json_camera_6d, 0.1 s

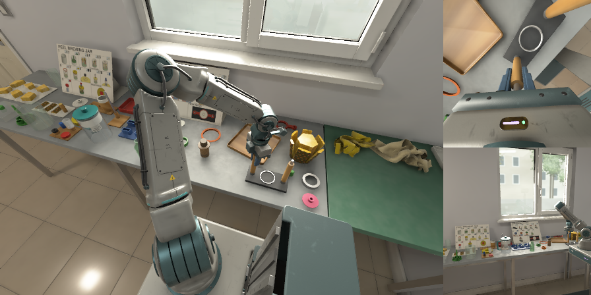R 138 53 778, 0 66 75, 34 71 -62, 21. Base. Head -72 49. Camera 734, 0 -66 -75
{"arm": {"position": [0.138, 0.053, 0.778], "rotation": [0.942, -0.250, 0.224, 0.335, 0.709, -0.621], "gripper": 0.021}, "base": [0.000, 0.000, 0.000], "head": [-1.248, 0.850]}

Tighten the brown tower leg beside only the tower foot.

{"arm": {"position": [0.138, 0.054, 0.779], "rotation": [0.945, -0.244, 0.218, 0.328, 0.710, -0.623], "gripper": 0.000}, "base": [0.000, 0.000, 0.000], "head": [-1.248, 0.850]}
